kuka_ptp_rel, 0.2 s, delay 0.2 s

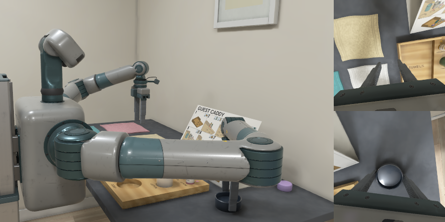R joints 92 40 -91 105 -88 90 -90, 593 -198 823, 0 0 -100, -43 -90 0, 93. L joints 103 66 -81 102 100 -110 37, 540 453 980, 0 1 -100, -1 -100 -1, 60. Torso joints 555. Base. Camera -102 -1007 1324, 47 86 -18, 88 -47 3

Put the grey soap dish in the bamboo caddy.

R: PTP_REL {A1 -0.03, A2 -0.03, A3 -0.03, A4 0.00, A5 -0.07, A6 0.00, A7 0.04}
R: GRIP(79.7)
